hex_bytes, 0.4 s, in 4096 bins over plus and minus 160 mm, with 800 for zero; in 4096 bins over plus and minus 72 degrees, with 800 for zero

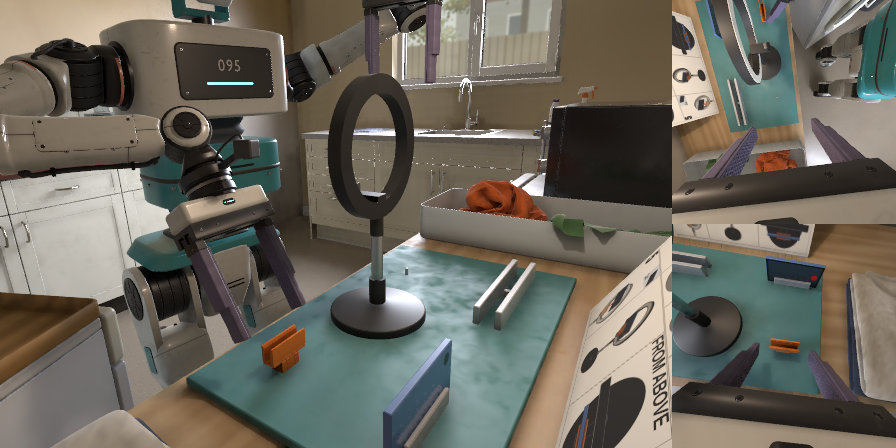R -96 262 479, 40 87 -30, -59 0 -80, 90. L 117 -33 779, 0 100 0, -81 0 59, 100. Base. Camera 1161, -1 29 96, 100 4 0

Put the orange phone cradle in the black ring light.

7FE7F795B8008008004C080080080080080080038B800800800
